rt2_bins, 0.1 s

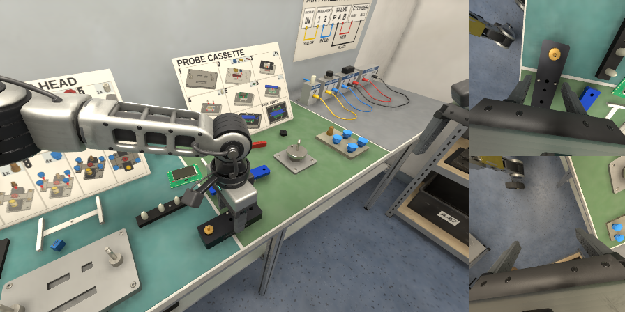R 350 -370 207, 0 1 -100, 97 24 0, 110. L 386 -3 44, 0 1 -100, 87 50 0, 60. Base. Head -2 40. Camera 125 -3 437, 76 -2 -65, -3 -100 0

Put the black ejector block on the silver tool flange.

0 128 128 128 128 128 128 0 128 128 127 128 128 128 116 128 128 128 128 128
